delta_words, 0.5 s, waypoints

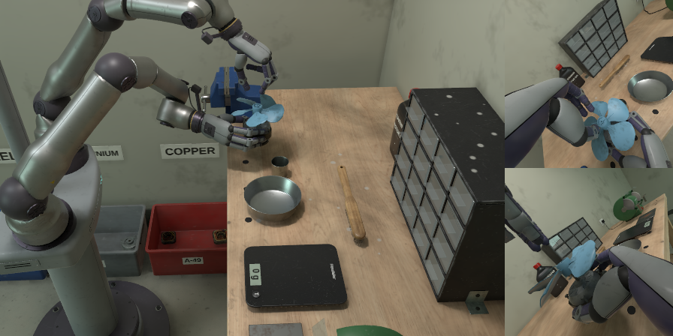R 5 792 1151, 93 22 30, 33 -9 -94, 71, tips 17 7 137, 26 93 138, 6 96 138, -15 90 134. L 2 662 1159, 0 100 0, -97 0 25, 27, tips 17 -32 136, 25 -76 137, 6 -75 137, -11 -30 86. Camera 896, 0 63 77, 100 0 0

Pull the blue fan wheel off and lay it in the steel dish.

R up 2 tipaway 0 close 15t505539493i498477497m500486498r501494499 L right 7 down 53 near 7 open 7t499506501i500499500m500499501r500499502
